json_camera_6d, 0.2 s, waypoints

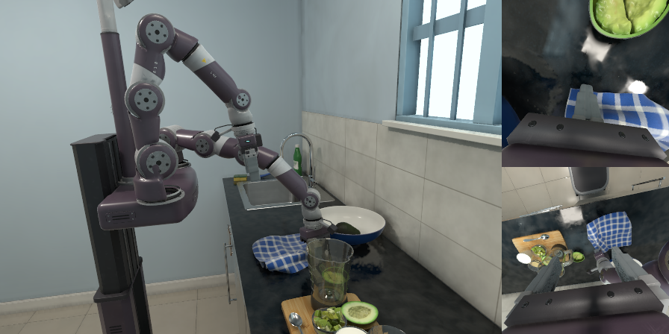R 5 17 953, 19 95 25, -14 -23 96, 94. L 239 330 1107, 14 98 14, -91 18 -37, 0. Camera 1513, -6 -97 -24
{"right": {"position": [0.005, 0.017, 0.953], "rotation": [-0.971, 0.220, -0.089, -0.140, -0.230, 0.963], "gripper": 0.094}, "left": {"position": [0.239, 0.330, 1.107], "rotation": [0.390, 0.073, -0.918, -0.911, 0.178, -0.373], "gripper": 0.000}}

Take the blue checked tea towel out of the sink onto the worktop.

{"right": {"position": [0.005, 0.017, 0.953], "rotation": [-0.971, 0.220, -0.089, -0.140, -0.229, 0.963], "gripper": 0.094}, "left": {"position": [0.238, 0.333, 1.106], "rotation": [0.390, 0.074, -0.918, -0.911, 0.175, -0.373], "gripper": 0.003}}
